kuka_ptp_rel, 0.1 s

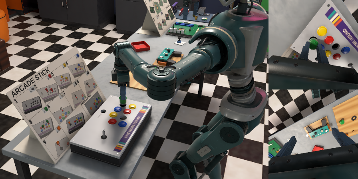R joints -23 134 45 117 131 -83 51, 353 -222 1147, 0 0 -100, 0 100 0, 110. L joints 72 88 -74 121 -92 88 -105, 341 392 956, 0 0 -100, -67 75 0, 23. Torso joints 401. Base. Camera -300 1214 1629, 49 -69 -53, -81 -58 1

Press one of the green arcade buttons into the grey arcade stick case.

L: PTP_REL {A1 -0.45, A2 -0.07, A3 -0.34, A4 -0.06, A5 -0.44, A6 -0.66, A7 0.03}
L: GRIP(0.0)
